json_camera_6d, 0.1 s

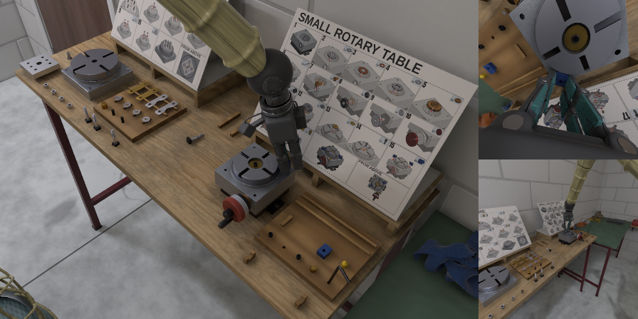R 111 -1 953, 25 68 69, 0 -72 70, 20. Base. Camera 1650, 0 -70 -71
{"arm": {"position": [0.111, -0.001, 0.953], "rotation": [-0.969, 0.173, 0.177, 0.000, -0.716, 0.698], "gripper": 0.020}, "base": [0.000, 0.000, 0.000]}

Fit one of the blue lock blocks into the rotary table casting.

{"arm": {"position": [0.111, 0.001, 0.956], "rotation": [-0.969, 0.172, 0.180, 0.002, -0.717, 0.697], "gripper": 0.000}, "base": [0.000, 0.000, 0.000]}
